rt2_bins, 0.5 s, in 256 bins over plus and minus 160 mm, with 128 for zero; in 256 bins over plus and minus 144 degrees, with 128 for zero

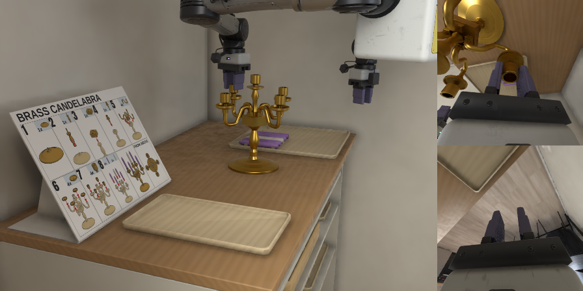R 315 -290 1049, 0 0 -100, -8 -100 0, 28. L 560 73 1103, 0 0 -100, 100 4 0, 29. Base. Camera -547 1145 1321, 71 -65 -26, -67 -74 1

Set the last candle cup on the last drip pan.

0 128 128 128 128 128 128 179 128 128 126 128 128 107 255 128 128 128
